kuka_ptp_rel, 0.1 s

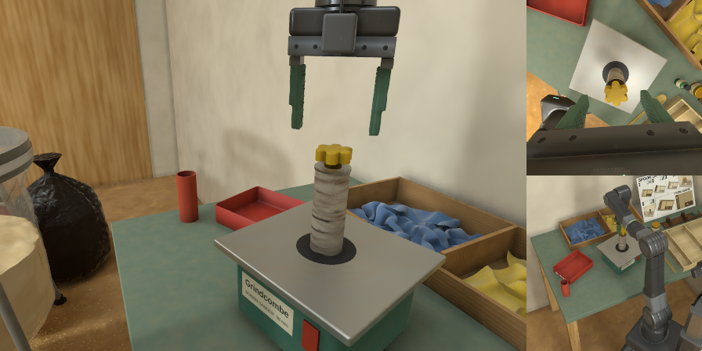R joints 23 20 62 0 98 140, 464 -242 295, 0 1 -100, 30 -95 -1, 80. Torso joints 337. Camera 84 -404 377, 77 54 -35, 58 -82 1

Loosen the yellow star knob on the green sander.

PTP_REL {A1 0.02, A2 0.09, A3 -0.20, A4 0.00, A5 0.11, A6 -0.02}
